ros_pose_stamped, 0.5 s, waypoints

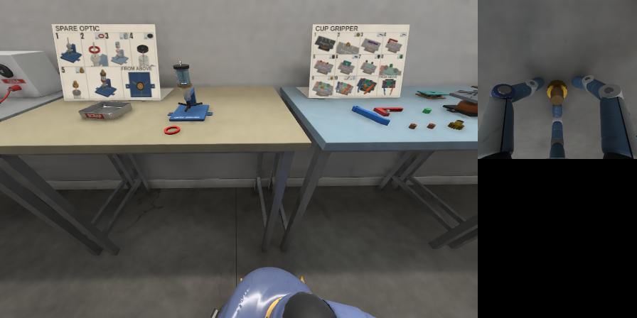R -31 -451 15, 0 0 -100, 99 -11 0, 51, tips 0 -33 147, 30 17 147, -29 17 146. Base. Camera 26 149 1092, 78 -2 -63, -3 -100 0
pose: {position: {x: -0.0309, y: -0.4506, z: 0.0148}, orientation: {x: -0.747, y: -0.665, z: -0.001, w: 0.001}}
gripper: {position: 0.0513}
thumb: {thumb_x: 0.0000, thumb_y: -0.0326, thumb_z: 0.1465}
index: {index_x: 0.0303, index_y: 0.0174, index_z: 0.1467}
middle: {middle_x: -0.0290, middle_y: 0.0165, middle_z: 0.1465}
base: {forward: 0.0000, left: 0.0000, turn_left: 0.000}

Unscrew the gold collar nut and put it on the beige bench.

pose: {position: {x: -0.0312, y: -0.4509, z: 0.0141}, orientation: {x: -0.747, y: -0.665, z: 0.000, w: 0.000}}
gripper: {position: 0.0130}
thumb: {thumb_x: 0.0000, thumb_y: -0.0184, thumb_z: 0.1468}
index: {index_x: 0.0133, index_y: 0.0080, index_z: 0.1464}
middle: {middle_x: -0.0180, middle_y: 0.0103, middle_z: 0.1467}
